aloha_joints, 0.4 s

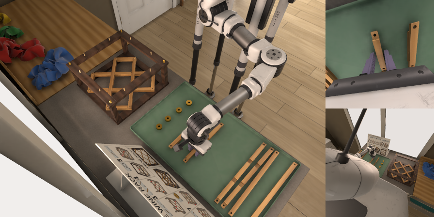R joints -80 91 96 91 89 84 -11, 693 319 25, 0 0 -100, 1 -100 0, 25. Torso joints 685. Base. Camera 1024 527 934, -35 -41 -84, -72 70 -4
[-1.402, 1.583, 1.678, 1.584, 1.558, 1.465, -0.191, 0.23, 0.685, 0.000, 0.000, 0.000]

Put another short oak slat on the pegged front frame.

[-1.400, 1.575, 1.687, 1.581, 1.566, 1.457, -0.190, 0.00, 0.685, 0.000, 0.000, 0.000]
